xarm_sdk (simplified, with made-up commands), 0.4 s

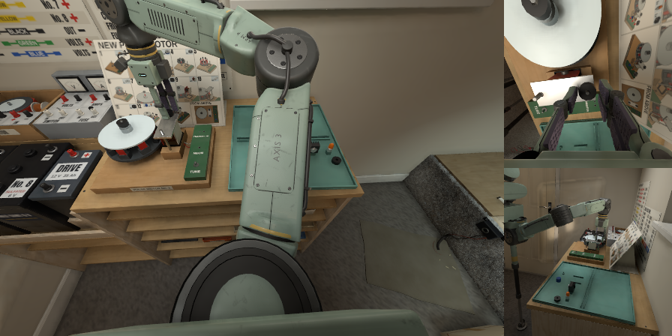R 727 228 152, 0 0 -100, 99 -13 0, 36. Base. Head -3 52. Camera 231 -4 469, 62 -4 -78, -6 -100 0
arm.set_servo_cartesian([727.0, 227.5, 151.8, 179.9, -0.3, 82.5])
arm.set_gripper_position(256)
base.move(0.0, 0.0, 0.0)
head.move(-3.3, 51.6)

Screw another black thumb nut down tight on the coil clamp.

arm.set_servo_cartesian([725.9, 227.7, 151.7, 180.0, -0.1, 132.8])
base.move(-0.1, -0.1, 0.0)
head.move(-3.1, 51.5)
